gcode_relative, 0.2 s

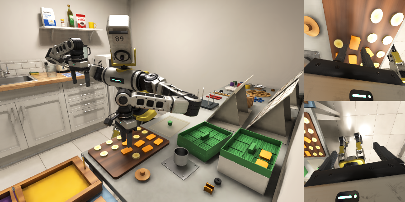R 281 -111 261, 0 0 -100, 0 -100 0, 110. L 360 287 65, 0 0 -100, -32 -95 0, 41. Base. Camera 809 716 486, -78 -51 -35, -55 83 0

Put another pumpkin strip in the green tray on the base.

T2 G91 G1 X0.5 Y-1.3 Z-15.7
